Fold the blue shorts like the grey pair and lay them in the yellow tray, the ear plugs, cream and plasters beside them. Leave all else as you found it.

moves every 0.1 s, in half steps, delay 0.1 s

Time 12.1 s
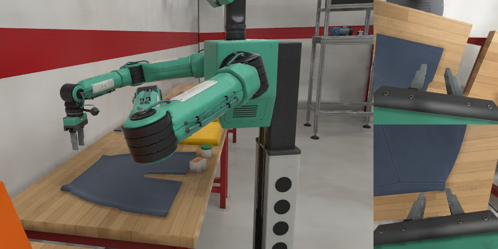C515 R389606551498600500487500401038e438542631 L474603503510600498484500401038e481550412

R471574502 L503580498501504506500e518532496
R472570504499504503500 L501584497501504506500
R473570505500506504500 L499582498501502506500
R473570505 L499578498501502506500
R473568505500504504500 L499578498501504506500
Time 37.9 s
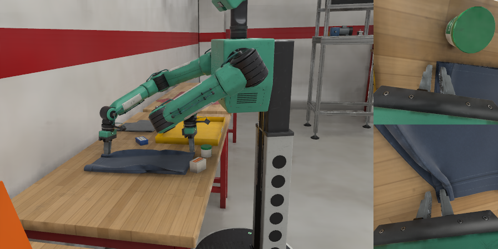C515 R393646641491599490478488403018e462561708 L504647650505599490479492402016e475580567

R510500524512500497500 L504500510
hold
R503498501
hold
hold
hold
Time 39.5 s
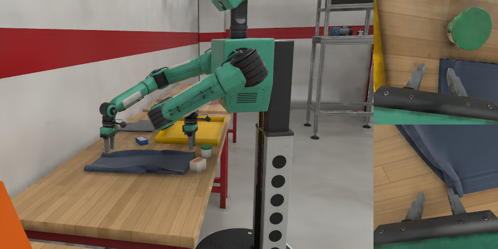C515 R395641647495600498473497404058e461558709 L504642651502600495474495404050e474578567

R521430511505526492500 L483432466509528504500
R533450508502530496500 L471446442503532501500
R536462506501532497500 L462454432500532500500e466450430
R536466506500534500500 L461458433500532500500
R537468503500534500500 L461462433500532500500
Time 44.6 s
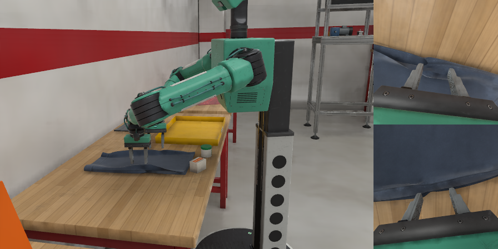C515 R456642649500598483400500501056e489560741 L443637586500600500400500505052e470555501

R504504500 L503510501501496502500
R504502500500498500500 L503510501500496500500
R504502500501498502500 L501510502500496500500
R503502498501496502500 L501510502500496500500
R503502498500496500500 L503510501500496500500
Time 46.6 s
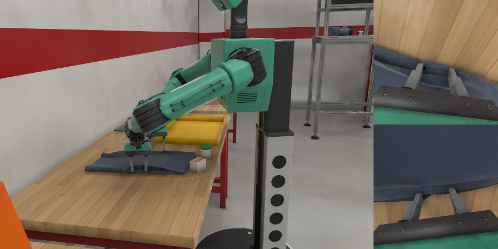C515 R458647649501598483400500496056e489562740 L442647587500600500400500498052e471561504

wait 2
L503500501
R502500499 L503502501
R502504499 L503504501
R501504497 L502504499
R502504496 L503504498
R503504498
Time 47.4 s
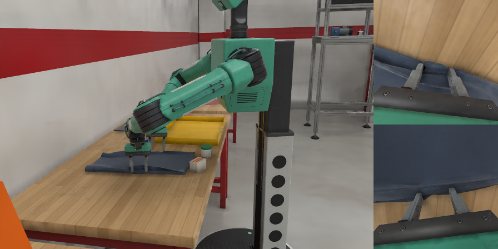C515 R458648649501598483400500496056e489562740 L442647587500600500400500498052e471562504

R503504498 L503502498
L502502499
R502504496
L502502499
hold
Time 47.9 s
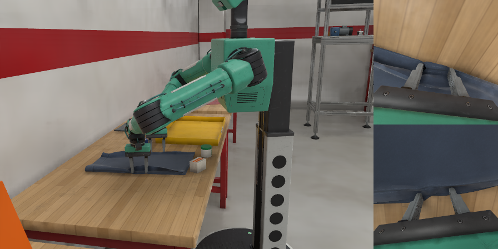C515 R458649649501598483400500496056e489563740 L443648587500600500400500498052e471562504

hold
L502502499
R502504499500498500497 L502502499500500500497
L502504499
L502504499500500500497
R502502499501500502497
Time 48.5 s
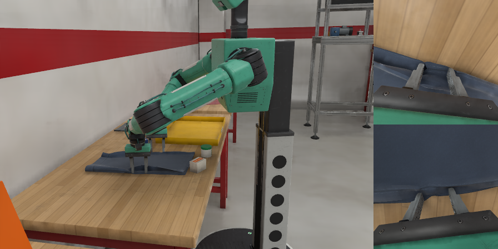C515 R458649649501598482400500495053e489563740 L443648587500600500400500498046e471562505

R502504499 L501504497500500500497
R502504499500500500497
L501502497500500500497
R502504499500502500497
L502504499500500500497
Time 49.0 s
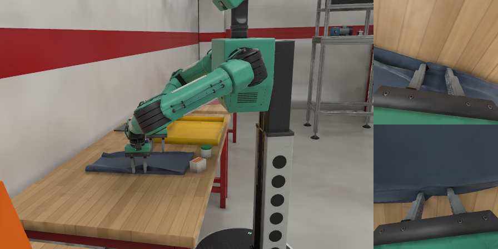C515 R458649649501598482400500495045e489563740 L442648587500600500400500499041e471562504

R502502499501500502497
L503504498500498500497
R502504499500500500497
L501504497500500500497
R502504499500500500497
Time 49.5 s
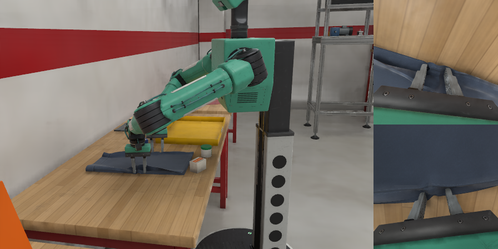C515 R458649649501598482400500496040e489563740 L443648587500600500400500498034e471562504

L501504497500500500497
R502502499501500502497
L503504498498500501497
R502504499500500500497
L501504497500500500497
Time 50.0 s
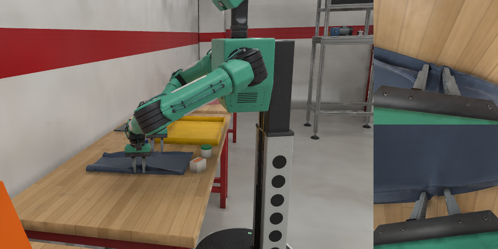C515 R458649649501598483400500496035e489563740 L442648587500600500400500499029e471562504

R502504499500500500497 L501504497
L501504497500498500497
R502504499501500502497
L502504496500500500497
R502504499500500500497
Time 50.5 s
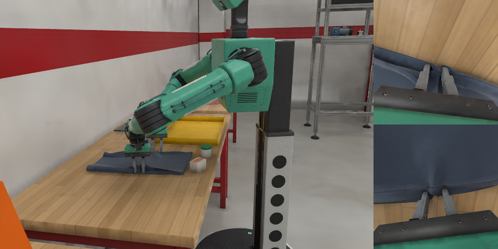C515 R458649649501598483400500496028e489563740 L442648588500600500400500498023e471562504

L501504497498500501497
R502502499500500500497
L502506499500500500497
R502504499501500502497
L502504496500500500497
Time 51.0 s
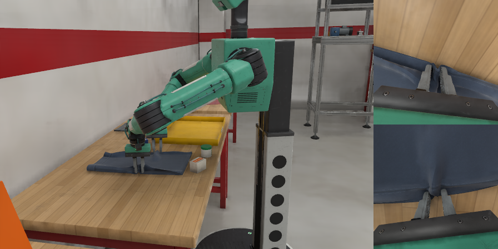C515 R458649648501598482400500496021e489563740 L442648588500600500400500498019e471562504

R503504501502500499497
L501504497500500500497
R502504499500500500497
L503504498498500501497
R503504501501500502497
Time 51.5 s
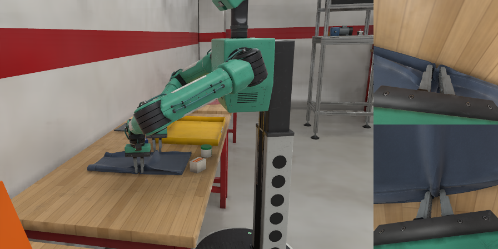C515 R458649648501598482400500496017e489563740 L442648587500600501400500499014e471562504

hold
R503504501500500500497
hold
hold
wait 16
R502504499502500499493 L501504497499500498493
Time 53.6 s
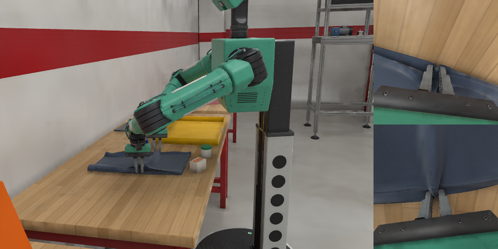C515 R458649648500598482400500496014e489563740 L443648588499600500400499499014e471562504

R502504499502500499493 L501504497499500498493
R503504501 L501506497500498500494
L502506496500498500495
L502506496500500500495
L502506496500500500495
hold
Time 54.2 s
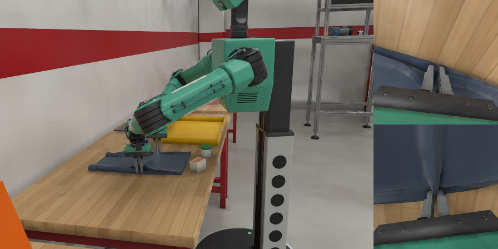C515 R458649648501598482400500496008e489563740 L442648588500600500400500498010e471562504

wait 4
R504494500 L502494496498502501500
R504482500503502501500 L503482498
R504464500503504501500 L503464498498502501500
R503450498503504501500 L502448496498504501500
R502446496503504501500 L503444498500506500500
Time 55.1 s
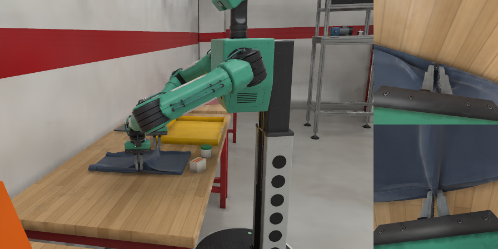C515 R458644649500599483400500498008e489562740 L443643587499600500400499500009e471560503

R501446497503506501500 L502446499500506500500
R497446499 L499448498
R497446502502504499500 L499448498499502498500
R498448501 L499446498499504498500e492468498
R498448501501504502500 L496446498e493466497
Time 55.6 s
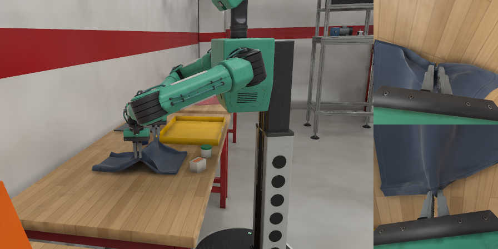C515 R457629649500599485400500502008e489557742 L442629587500600499400500504009e469553501

R499450503 L499448498500502500500e493470497
R500448500502502499500 L501448502500502500500
R501446497502504499500e489478497 L504448500500502500500
R498444497503504501500 L502448496500504500500
R501444497 L502450496
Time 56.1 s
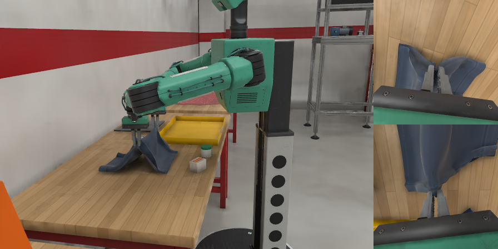C515 R456615649499599486400500505008e488551744 L442615588500600499400500507009e468545500

R501446497502502499500 L499450498500502500500
R499444498502504499500 L500448500500502500500
R499444498502504499500 L502448499498504501500
R502444499 L502448499
R503446498500504500500 L501446502500502500500
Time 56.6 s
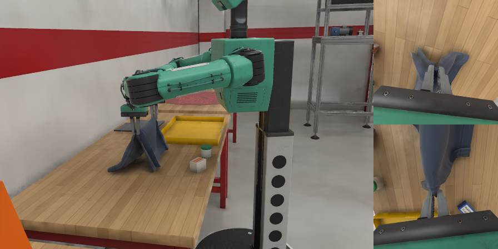C515 R456601649499599488400500508008e486545744 L441601587500600499400500510009e467538499

R501446497503504501500 L501446502500502500500
R499446498503504501500 L500446500500504500500
R500446500e492474498 L500446500
R503448501502504499500 L500448500500502500500e497468502
R503446501 L500446500500502500500
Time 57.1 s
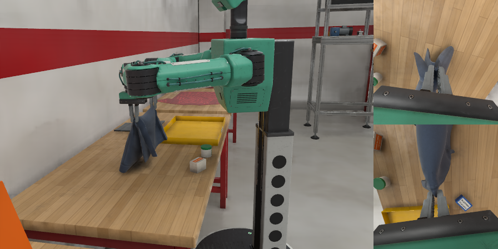C515 R455588649498599489401500511008e484539743 L441588588500600499401500512009e467531499

R499446498500502500500 L501446502500504500500
R497448499500504500500 L500446500
R500450500502504499500 L499448498500502500500
R500456500 L502458496
R500468500 L503472498500502500500
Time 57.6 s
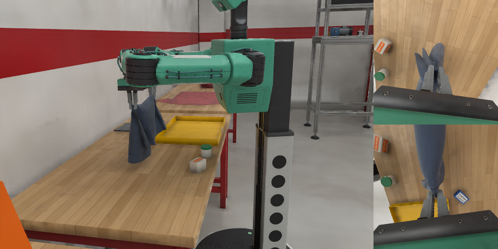C515 R455573649499599490401500514008e482534743 L440573588500600499401500514009e466523500

R500482500501502502500 L503484498
R502492499
hold
hold
L503498498
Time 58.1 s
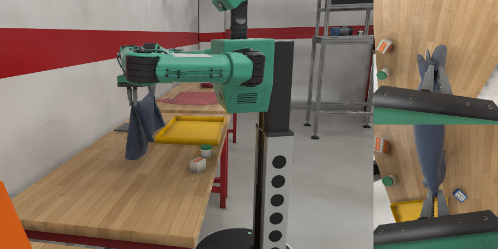C515 R454570649498600490401500515008e482532742 L440571588500600499401500515009e467521500

hold
hold
hold
hold
R503498498
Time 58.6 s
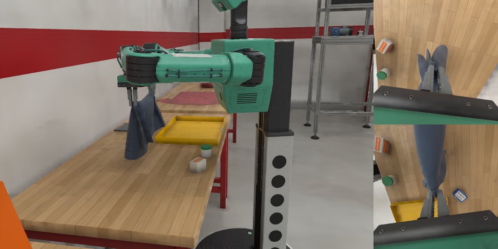C515 R454570649498600490401500515008e482532742 L440571588500600499401500515009e467521500

hold
hold
hold
hold
hold
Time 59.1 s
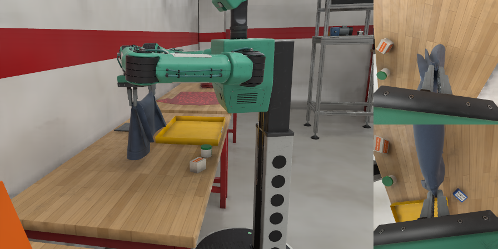C515 R454570649498600490401500515008e482532742 L440571588500600499401500515009e467521500

hold
hold
hold
hold
hold
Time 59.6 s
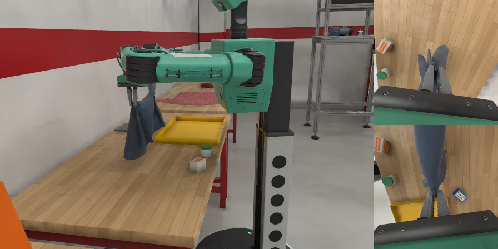C515 R454570649498600490401500515008e482532742 L440571588500600499401500515009e467522500

hold
hold
hold
hold
hold
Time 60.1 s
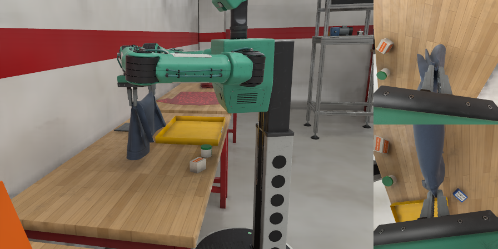C515 R454570649498600490401500515008e482532742 L440571588500600499401500515009e467522500

hold
hold
hold
hold
hold
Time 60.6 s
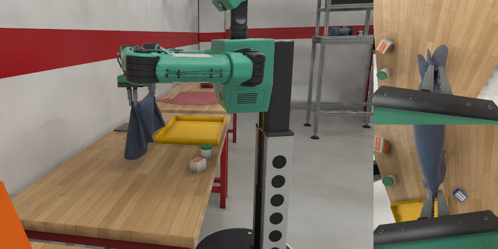C515 R454570649498600490401500515008e482532742 L440571588500600499401500515009e467522500

hold
hold
hold
hold
hold
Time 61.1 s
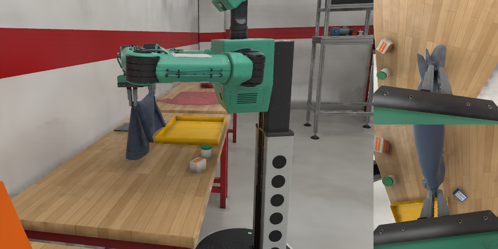C515 R454570649498600490401500515008e482532742 L440571588500600499401500515009e467522500

hold
hold
hold
hold
B500499499
B497495496
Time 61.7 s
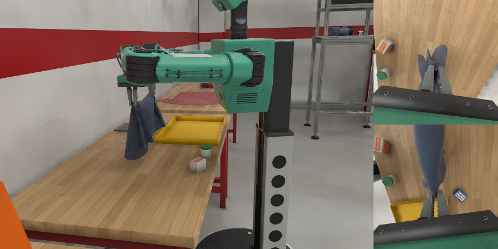C515 R454570649498600490401500515008e482532742 L440571588500600499401500515009e467522500

L503496498 B491487490
B485477482
B480469475
B475461469
B471456465
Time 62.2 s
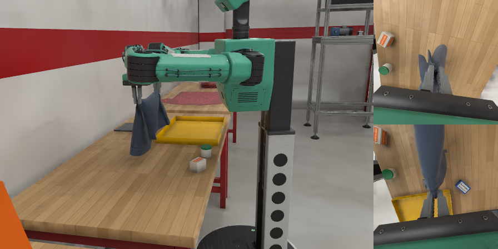C515 R462570664498600491402500520008e494532756 L445571603500600500402500520009e466521514

B468450460
B465447457
B463445456
B463444455
B463444455
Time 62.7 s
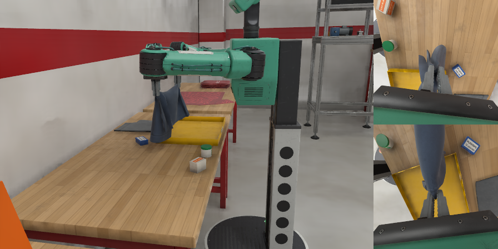C515 R489570708496600491406500534008e534532793 L463571651500600499406500534008e471521558

B465447457
B467450459
B471456464
B475462470
B479468475
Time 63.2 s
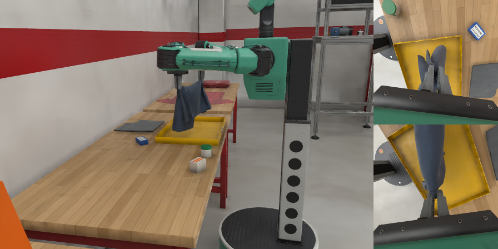C515 R521570746495599491412500548007e581532825 L487570693499600499412500548008e482521603

B485477482
B491486488
hold
hold
hold
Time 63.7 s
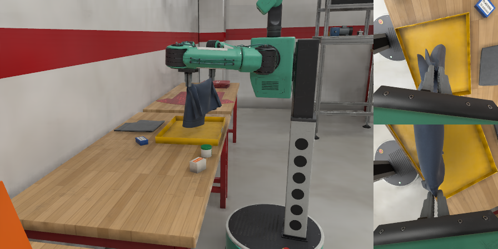C515 R538570762494599492416500554007e600532835 L501570712499600499416500554008e488522619

hold
hold
hold
hold
hold
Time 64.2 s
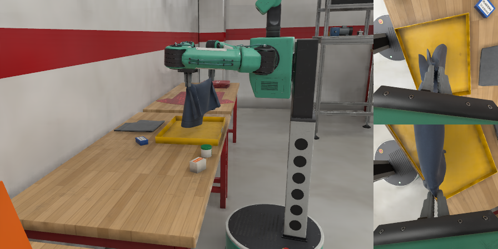C515 R538570762494599492416500554007e600532835 L501570712499600499416500554008e488521620

hold
hold
hold
hold
hold
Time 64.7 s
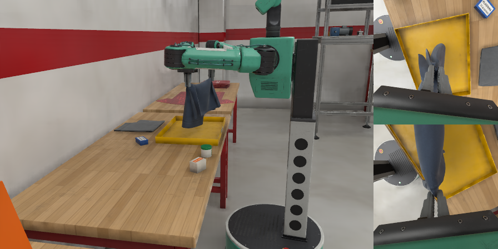C515 R538570761494600492416500554007e600532835 L500570711500600499416500554008e488521620

hold
hold
hold
hold
hold
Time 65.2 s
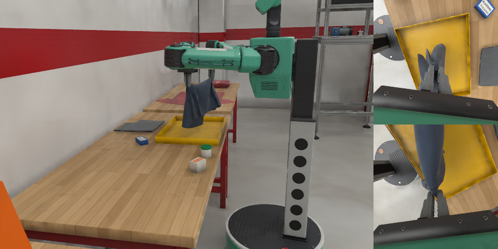C515 R538570761494600492416500554007e600532835 L500570711500600499416500554008e488521620

hold
hold
hold
hold
hold
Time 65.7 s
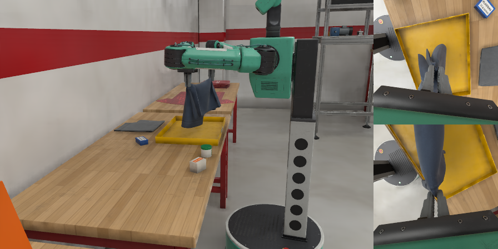C515 R538570761494600492416500554007e600532835 L500570711500600499416500554008e488521620

hold
hold
hold
hold
hold
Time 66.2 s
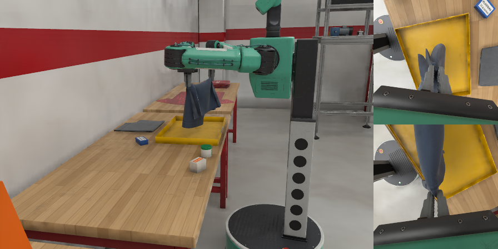C515 R538570761494600492416500554007e600532835 L500570711500600499416500554008e488521620

hold
hold
hold
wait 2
R488498503501498502500 L495498503501498502500
R472500512501496502500 L486498508501496502500
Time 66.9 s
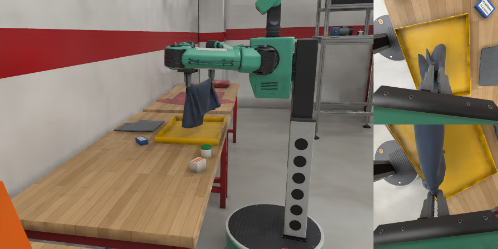C515 R538570761494600492416500554007e600532835 L500570711500600499416500554008e488521620

R455502523501494502500 L475500513501494502500
R444504530502492503500 L467502518502490503500
R442504531502490503500 L464502522502490503500
R442502531502490503500 L464500522502490503500
R444500530502490503500 L466500521503490505500
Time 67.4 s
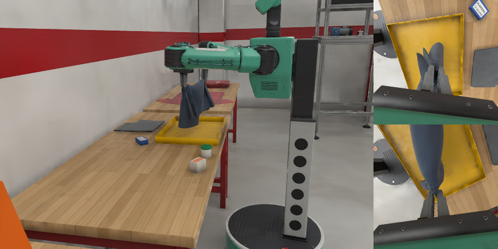C515 R525571768493599492412498548007e597533834 L493571716498600500412498548008e488522623

R442500529501490506500 L465500519503490505500
R444500530501490506500 L463500520502490503500
R443500533503490505500 L463500523502490503500
R442500531502490503500e471496487 L463502523501490506500e502496527
R441500530502490503500e468494487 L463502520501490506500e501496525
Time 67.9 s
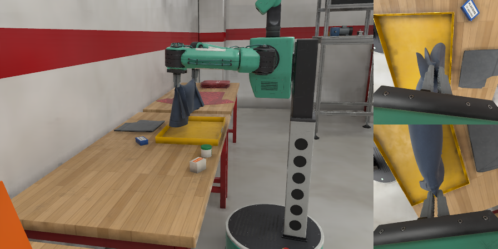C515 R509572778491599493408494539007e591534832 L482572723495600501408495539008e488523629

R441500527503490505500 L464500518503490505500e502500522
R444502528503492505500 L467502518502490503500e503504524
R444500530503490505500 L467502518502490503500e504502528
R445498532502490503500 L465500519502490503500
R444500530500490504500 L465498519503490505500
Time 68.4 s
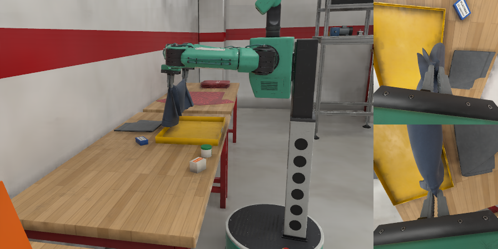C515 R493573787488599494405491530007e583534828 L472573729491600502405491530008e489522635

R441500530501490506500 L464498518503490505500
R440500528503492505500 L464500518503490505500
R440498525502492503500 L465500519502490503500
R453498522502492503500 L472500515502492503500
R470500516502494503500 L480502510
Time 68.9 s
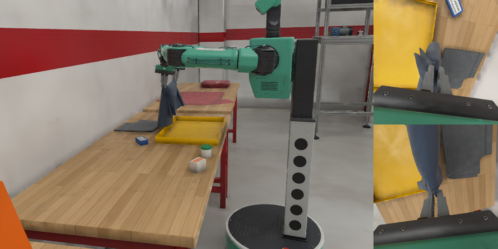C515 R478574795486599494403488523007e574534822 L463574734488599503403487522008e490523642

R488506507503498505500 L492506503500498504500
R501514502501500506500 L501514497501498506500
R508526497503500508500 L505526497503500508500
R508536497504500510500 L505536497501500509500
R505540497502500511500 L507540496501500509500e499514498
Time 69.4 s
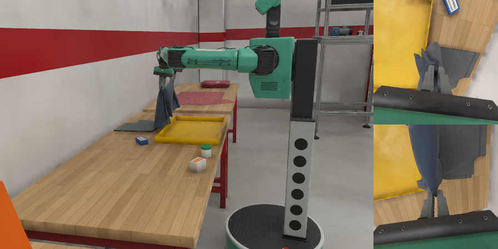C515 R473578798482598495403483519007e573536822 L459578737483598504403482519008e490525644

R506538499501500509500 L507538496502500511500
R514536496501500509500 L510534494504500510500
R520532495503500508500 L516532492501500506500
R525530494501500506500 L522532491500500504500
R525530491500500504500 L527532490500500504500
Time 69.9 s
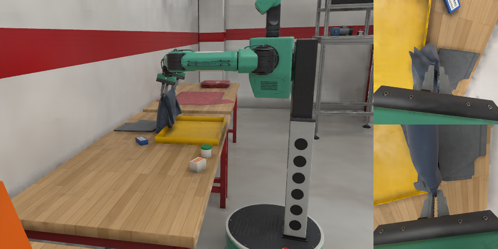C515 R475589798474596496405475519007e580541825 L461589736475597505405475519008e490529641

R526532493500500504500 L530532491500500504500
R525530494500500504500 L528530492500500504500
R525528491500500504500 L526530493502500503500
R527530490502500503500 L526530493502500503500
R528530492502500503500 L525530491500498504500e501512502
